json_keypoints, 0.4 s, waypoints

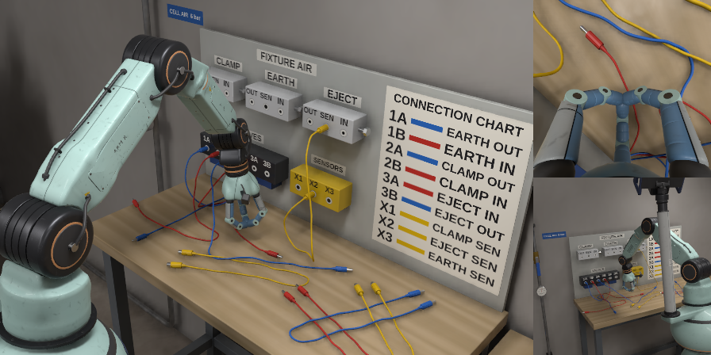R 540 93 50, 6 -17 -98, -42 89 -18, 0, tips 0 -6 133, 6 4 132, -6 4 133. Base. Camera -397 -860 880, 64 61 -46, 69 -72 0
{"arm": {"points": [533.0, 113.9, 168.4, 544.1, 84.6, 52.2, 535.7, 102.3, 48.6], "thumb": [0.0, -6.1, 132.9], "index": [6.4, 4.0, 132.5], "middle": [-5.7, 4.0, 133.5]}, "base": [0.0, 0.0, 0.000]}

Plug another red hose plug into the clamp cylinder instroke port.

{"arm": {"points": [516.1, 126.3, 157.9, 536.4, 44.9, 69.8, 527.4, 77.0, 47.3], "thumb": [0.0, -18.7, 132.9], "index": [15.2, 9.1, 132.8], "middle": [-15.6, 9.0, 132.7]}}
